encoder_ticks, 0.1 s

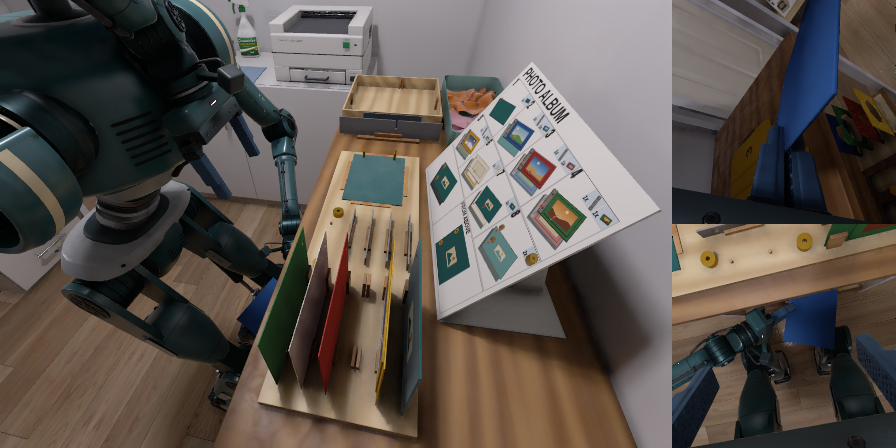R joints 152 8 -105 136 -59 55 112, 230 -12 1028, 29 0 -96, 1 -100 0, 108. L joints 19 36 -85 89 30 10 -78, 293 -16 633, 32 -87 -38, -38 25 -89, 3. Torso joints 360. Base. Camera 476 -388 1316, -15 69 -71, 98 20 -2
3781,2136,854,3600,1374,2673,3323,108,2266,2452,1083,3061,2392,2159,1164,3,360,0,0,2048

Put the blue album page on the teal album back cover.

3781,2136,853,3600,1374,2673,3323,108,2291,2471,1050,3080,2416,2160,1213,4,360,0,0,2048
